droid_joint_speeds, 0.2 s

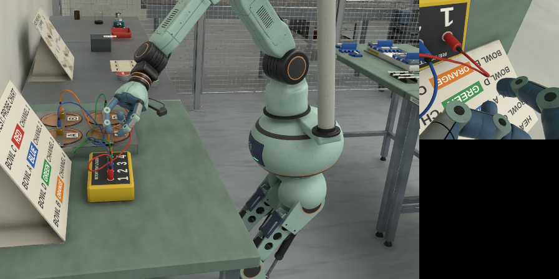R joints -19 26 103 92 27 -125, 560 324 174, 44 66 -61, 26 56 79, 26, tips 0 28 103, 15 9 147, -15 9 146. Torso joints 266. Base. Camera 641 1574 689, -24 -89 -39, -97 24 5

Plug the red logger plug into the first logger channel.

[0.01, -0.48, 0.02, -0.95, 0.07, 1.03, 0.82, 0.000, 0.000, 0.000, 0.000, 0.000, 0.000, 0.000, 0.000, 0.000, 0.000, 0.000, 0.000, 0.00]
